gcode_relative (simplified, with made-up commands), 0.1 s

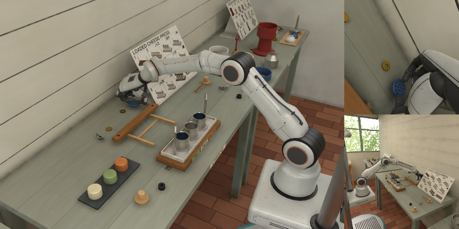R 868 -211 854, 7 -34 -94, 99 14 2, 24, tips 23 34 155, 24 97 156, 9 63 90, -14 59 81, -31 59 73. Camera 95 1032 1772, 34 -75 -56, -91 -41 0

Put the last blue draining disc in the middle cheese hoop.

G91 G1 X-13.7 Y7.5 Z15.5 A0.0 B0.1 C-0.5 S8.8
